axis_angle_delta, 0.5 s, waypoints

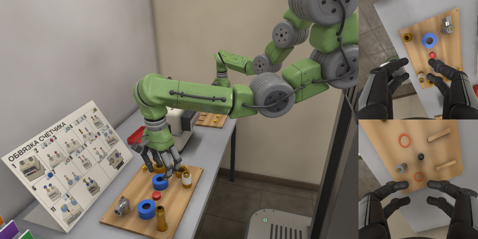R 455 -481 746, 0 0 -100, 94 -34 0, 33, tips 18 -25 130, 18 24 131, -18 24 130, -18 -24 131. L 450 343 880, -1 -1 -100, 94 -34 0, 41, tips 18 28 146, 18 -28 147, -18 -28 147, -18 28 147. Base. Camera 147 891 1370, 35 -81 -46, -93 -36 -7

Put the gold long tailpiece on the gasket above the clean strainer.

right position: 0.0 0.0 0.0; gripper: 3.3; thumb: 0.0 0.0 0.0; index: 0.0 0.0 0.0; middle: 0.0 0.0 0.0; ring: 0.0 0.0 0.0
left position: -1.7 5.4 -5.9; rotation: 0.73 -0.68 0.00 0.7; gripper: 4.1; index: 0.0 0.0 0.0; middle: 0.0 0.0 0.0; ring: 0.0 0.0 -0.1
base: 0.0 0.0 0.0
